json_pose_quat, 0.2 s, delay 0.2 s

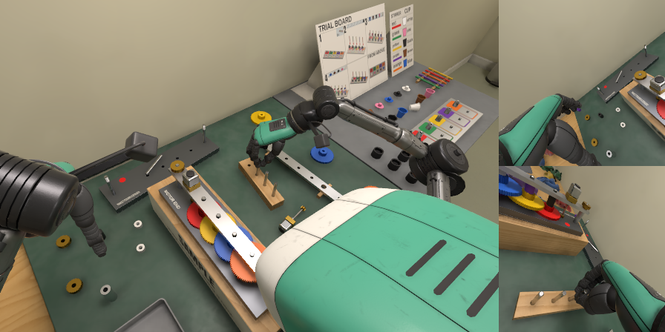R 534 -175 83, 4 8 -100, 61 79 8, 0, tips 16 44 123, 21 56 126, 3 57 126, -10 40 66, -22 40 59. L 498 222 248, 0 0 -100, -100 0 0, 96, tips 15 12 123, 21 -106 124, 4 -106 125, -13 -107 122, -28 -104 102. Base. Camera 201 189 621, 48 -46 -75, -62 -78 8
{"right": {"position": [0.534, -0.175, 0.083], "rotation": [0.004, 0.324, 0.945, 0.043], "gripper": 0.000, "thumb": [0.016, 0.044, 0.123], "index": [0.021, 0.056, 0.126], "middle": [0.003, 0.057, 0.126], "ring": [-0.010, 0.040, 0.066], "little": [-0.022, 0.040, 0.059]}, "left": {"position": [0.498, 0.222, 0.248], "rotation": [0.000, 0.707, -0.707, 0.000], "gripper": 0.096, "thumb": [0.015, 0.012, 0.123], "index": [0.021, -0.106, 0.124], "middle": [0.004, -0.106, 0.125], "ring": [-0.013, -0.107, 0.122], "little": [-0.028, -0.104, 0.102]}, "base": [0.000, 0.000, 0.000]}

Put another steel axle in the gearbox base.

{"right": {"position": [0.533, -0.175, 0.093], "rotation": [0.004, 0.324, 0.945, 0.042], "thumb": [0.015, 0.050, 0.121], "index": [0.020, 0.054, 0.126], "middle": [0.004, 0.052, 0.124], "little": [-0.021, 0.040, 0.059]}, "left": {"position": [0.498, 0.222, 0.247]}}
